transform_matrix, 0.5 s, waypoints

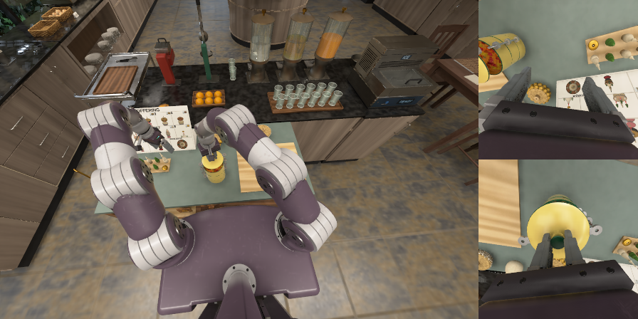R 462 95 223, 1 1 -100, -36 93 0, 24. L 523 341 255, 0 -18 -98, 46 87 -16, 94. Base. Camera 11 -4 942, 51 -5 -86, -10 -100 0
right matrix: -0.932 -0.363 0.007 0.462 -0.363 0.932 0.005 0.095 -0.008 0.003 -1.000 0.223; gripper: 0.024
left matrix: -0.887 0.463 0.004 0.523 0.454 0.872 -0.182 0.341 -0.087 -0.159 -0.983 0.255; gripper: 0.094
base: 0.000 0.000 0.000

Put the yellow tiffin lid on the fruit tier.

right matrix: -0.932 -0.363 0.005 0.462 -0.363 0.932 -0.005 0.098 -0.003 -0.006 -1.000 0.218; gripper: 0.000
